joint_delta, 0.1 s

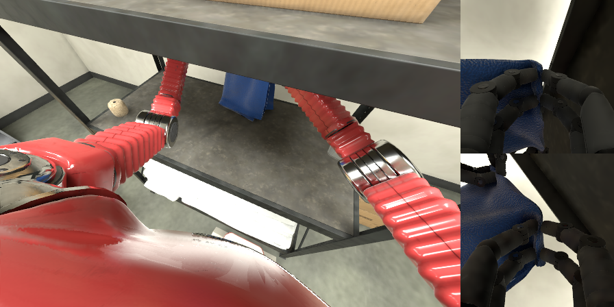R joints 66 -8 -55 56 -37 -19 112, 769 188 1248, 84 51 17, 15 -53 83, 0, tips 20 -5 147, 18 11 146, -18 9 144, -18 -8 146. L joints 50 19 6 65 -97 42 -58, 804 342 1247, 89 -43 16, -12 12 99, 1, tips 16 10 147, 18 -7 143, -18 -5 144, -18 10 147. Torso joints 522. Head 25 54. Camera 86 30 1436, 53 24 -81, 42 -91 0

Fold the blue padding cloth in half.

R500477565445367560528499t498533477i500456468m500461473r500541469 L525466516460534473436499t502467479i500538474m500537473r500457468
